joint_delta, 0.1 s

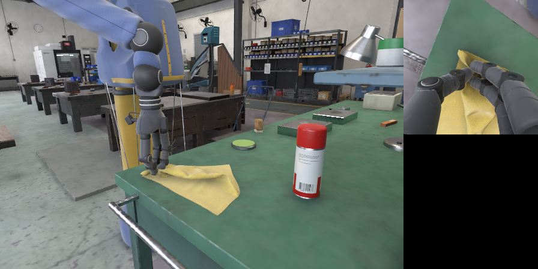R joints 98 50 -123 88 -63 6 13, 801 -465 880, 0 0 -100, -43 90 0, 0, tips 0 -8 178, 15 8 180, -15 8 179. Torso joints 788. Camera 1411 -822 1175, -72 64 -28, 67 74 -3

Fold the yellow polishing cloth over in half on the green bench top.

R499498500485500506488500t500518491i500484493m500488494
